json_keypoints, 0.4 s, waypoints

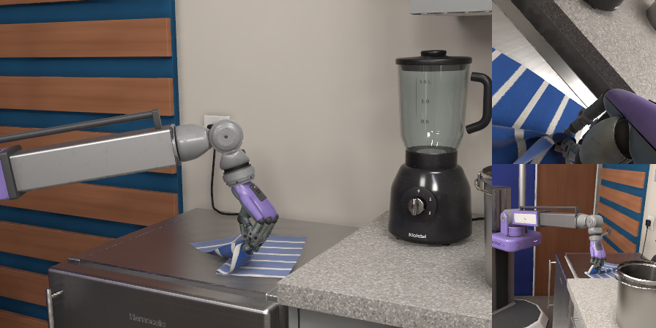R 842 -191 907, -27 19 -94, 77 -54 -33, 0, tips 18 46 120, 23 59 122, 4 44 122, -8 28 64, -17 31 56. Camera 486 -1565 1332, 24 95 -18, 97 -25 -2
{"arm": {"points": [874.3, -214.2, 1020.0, 834.1, -185.5, 910.2, 849.6, -196.3, 903.5], "thumb": [18.4, 45.6, 119.8], "index": [23.5, 59.4, 122.1], "middle": [3.6, 44.2, 121.6], "ring": [-7.6, 28.3, 64.1], "little": [-16.9, 31.0, 56.5]}}

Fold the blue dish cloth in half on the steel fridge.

{"arm": {"points": [887.0, -230.6, 993.9, 853.1, -192.8, 884.7, 865.7, -206.7, 877.8], "thumb": [17.0, 57.9, 113.4], "index": [22.7, 54.1, 121.4], "middle": [4.6, 37.5, 117.9], "ring": [-7.8, 28.2, 63.5], "little": [-16.9, 31.2, 57.5]}}
